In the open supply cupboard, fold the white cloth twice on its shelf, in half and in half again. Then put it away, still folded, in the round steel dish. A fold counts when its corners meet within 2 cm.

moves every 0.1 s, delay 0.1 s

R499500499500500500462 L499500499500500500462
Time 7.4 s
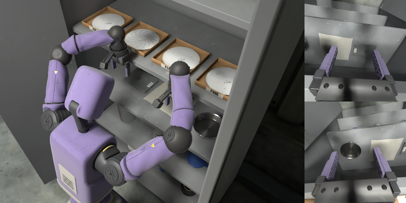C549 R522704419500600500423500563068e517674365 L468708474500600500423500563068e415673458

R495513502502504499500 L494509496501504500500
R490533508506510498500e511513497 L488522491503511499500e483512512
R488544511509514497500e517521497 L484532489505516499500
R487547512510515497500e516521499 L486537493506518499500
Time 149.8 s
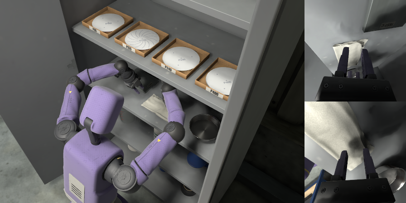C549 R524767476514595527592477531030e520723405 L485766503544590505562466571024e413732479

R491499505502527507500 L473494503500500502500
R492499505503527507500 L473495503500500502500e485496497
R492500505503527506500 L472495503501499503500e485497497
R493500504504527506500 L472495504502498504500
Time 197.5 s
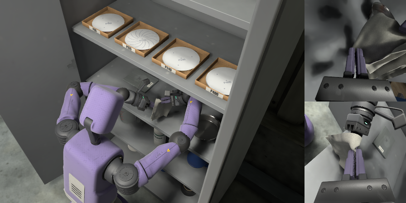C549 R512747467425558530489443581003e526735402 L509766474590544497515462409003e410742479

L491500491
L492500491
L492500491
L492500491
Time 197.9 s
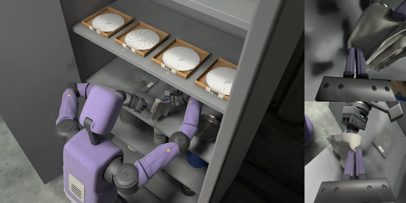C549 R512747467425558530489443581003e526735402 L505766471590544497515462409003e407743479

L491500491
L492501491
L492501491
L492500491
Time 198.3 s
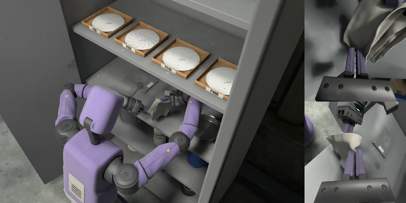C549 R512747467425558530489443581003e526735403 L501766467590544497515462409003e403744479

L492500491
L492501491
L492501490
L492500490
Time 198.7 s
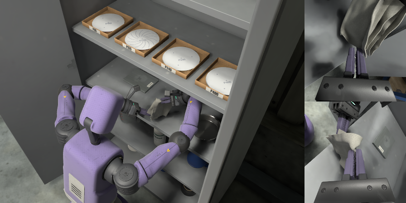C549 R512747467425558530489443581003e526735403 L498767464590544497515462409003e400745478

L492500491
L491499492
L490498492
L490496493
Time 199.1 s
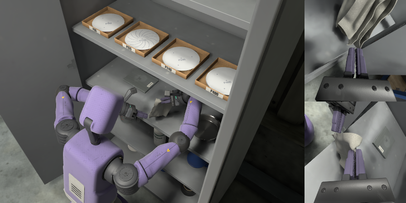C549 R512747467425558530489443581003e526735403 L494767461590544497515462409003e397746477

L489494494
L488492495
L488491496
L493494497
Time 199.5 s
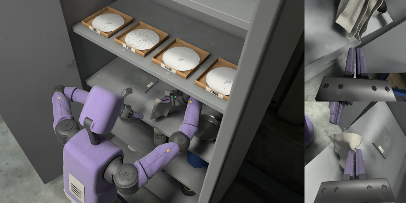C549 R512747467425558530489443581003e526735403 L489765459590544497515462409003e392744476

hold
hold
hold
hold
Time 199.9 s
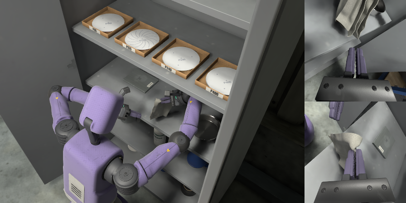C549 R512747467425558530489443581003e525735403 L487763458590544497515462409003e391743475

hold
hold
R499500500500505500500 L503495505504501501540
R500500504500510500500 L507490511508503502540
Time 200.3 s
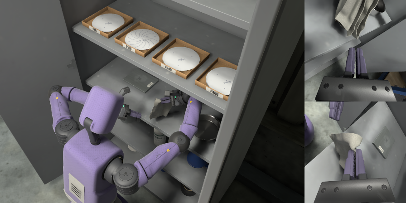C549 R512747467425558530489443581003e525735403 L487763458590544497515462409003e391743475

R501499505500512500500 L508489514509503502540
R502499505500512500500 L508489514510502501536
R502500504501512500500 L507489514510502500500
R501500505501512500500 L507489513509502500500
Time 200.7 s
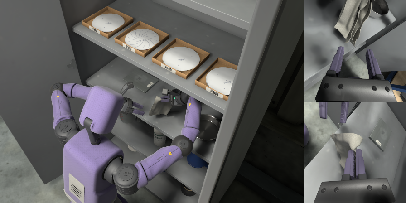C549 R512747470431559542502443582003e528736398 L491759464589546499512475404051e394740476

R501499505500512500500 L508489513509502499500
R501499505500512500500 L508489514509501499500
R502499505500512500500 L508489514508501498500e509492502
R502499505500512500500 L507489513508501497500e507493502
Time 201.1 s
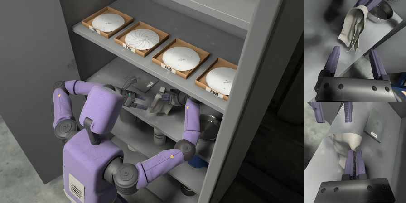C549 R513747473440559555517443580003e531737394 L494754471589546503509488401058e397738477

R501499506500512500500 L507489513508501497500e507497501
R501499505501511500500 L507489513507501497500e508499502
R500499502501507500500 L504493507
L501498501501500499500
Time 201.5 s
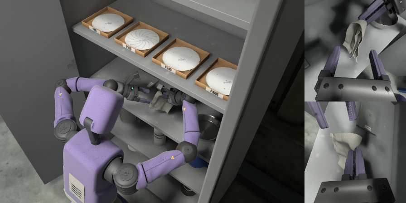C549 R514747476451558565531443576003e532736392 L498750478591541506507499400058e399735477

hold
hold
hold
hold
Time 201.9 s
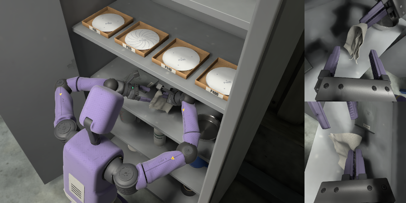C549 R514747476452558566533443575003e532736391 L498749478591541506506500400058e399735477

R500499499
hold
hold
hold
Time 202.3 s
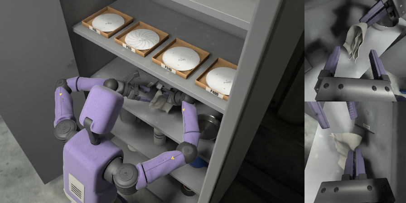C549 R515747477452558566533443575003e532736392 L498749478591541506507500400058e399735477

hold
hold
L500500498
L504502499500501500500
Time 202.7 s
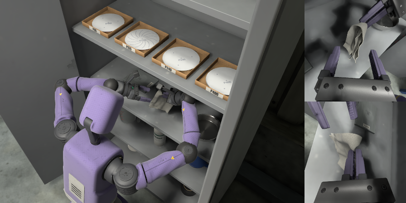C549 R515747477452558566533443575003e532736392 L498749478591541506507500400058e399735477

L509504499500502500500
R500500499 L511505499500502500500
L511504499500502500500
L510504500
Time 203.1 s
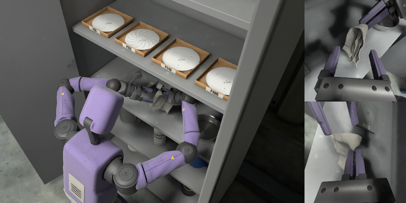C549 R515747477452558566533443575003e532736392 L502751478591541504504500400058e402736478

L510504499500501500500
L511504499
L511504499501501500500
L511504498
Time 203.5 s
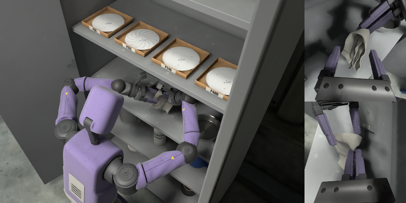C549 R515747477452558566533443575003e532736392 L507753479591541502502500400058e407736479

L510504498
L510504499
L510503498
L506502498
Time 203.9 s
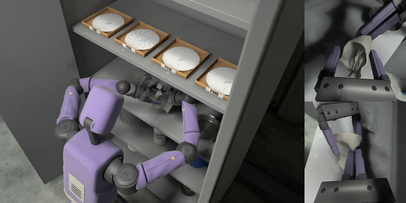C549 R515747477452558566533443575003e532736392 L512755479591541502502500400058e412737479

hold
hold
hold
L499499498500501500476
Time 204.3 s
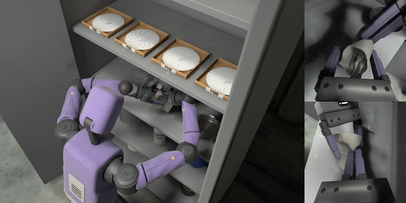C549 R515747477452558566533443575003e532736392 L514756479591541502502500400058e414738479

hold
L499498499
hold
hold
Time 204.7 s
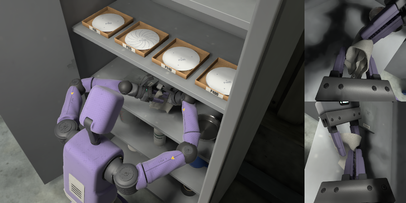C549 R515747477452558566533443575003e532736392 L514756479591541501501500400034e414737479

hold
L498500497
L497500497
L496499497
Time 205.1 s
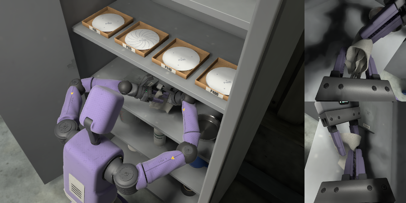C549 R515747477452558566533443575003e532736392 L513756479591541501501500400034e414737479

L495499497
L494499497
L495499497
L496499498
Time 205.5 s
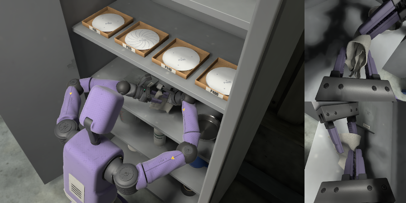C549 R515747477452558566533443575003e532736392 L511756478591541501501500400034e412737479

L498499498
hold
hold
hold
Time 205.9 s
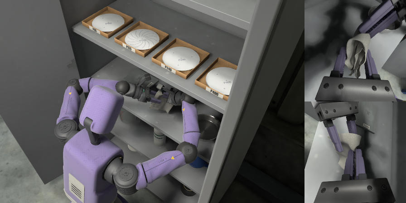C549 R515747477452558566533443575003e532736392 L511755478591541501501500400034e411737479

L498500498500500499482
L497500497
L497501497
L497501497
hold
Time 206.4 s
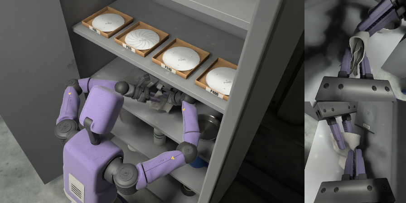C549 R515747477452558566533443575003e532736392 L510756478592540501501500400016e410738479

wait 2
L499500498500500500492
L499499498500500500492
L499499499500500500492
hold
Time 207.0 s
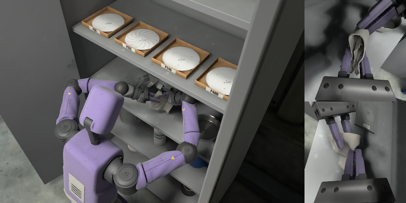C549 R515747477452558566533443575003e532736392 L510756478592540501501500400015e410738479

L499499498500500500504
hold
L500500498
L500502498
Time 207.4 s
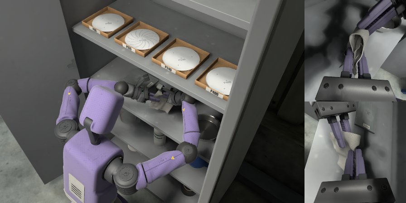C549 R515747477452558566533443575003e532736392 L509756478591540501501500400010e409738479

L499505498500500501500
L498506498
L498506498500500501500
L499506497
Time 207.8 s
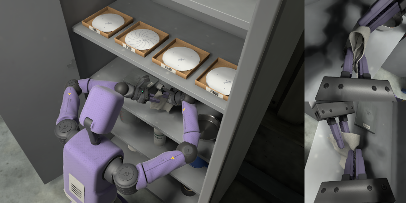C549 R515747477452558566533443575003e532736392 L509758478591541501501500400010e410739479

L499506497500500501500
L498506498
L498506498
L498506498500499501500
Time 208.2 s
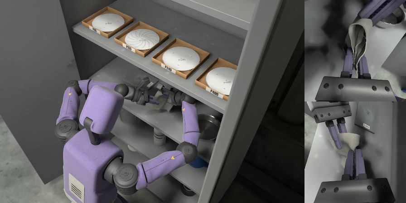C549 R515747477452558566533443575003e532736392 L509761477591542500501500400010e409740479

L497506498
L497506498500500501500
L498506498
L498504498
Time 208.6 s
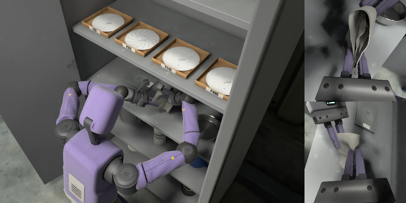C549 R515747477452558566533443575003e532736392 L508763477590543501501500400010e409741479

hold
hold
hold
L499501498
L499503498
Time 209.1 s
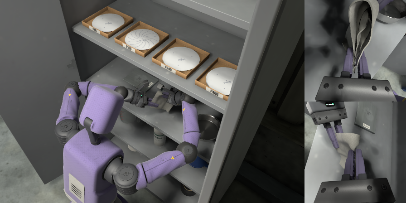C549 R515747477452558566533443575003e532736392 L508765477590544501501500400010e409742479

L499504498501500501500
L498504498
L498504498500500501500
L498504499
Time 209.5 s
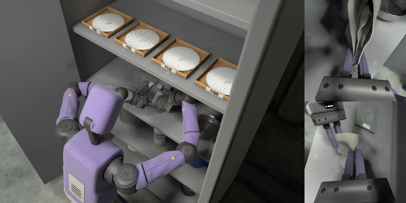C549 R515747477452558566533443575003e532736392 L507766477590544501501501400010e408742479

L498504498
L498503498
hold
hold
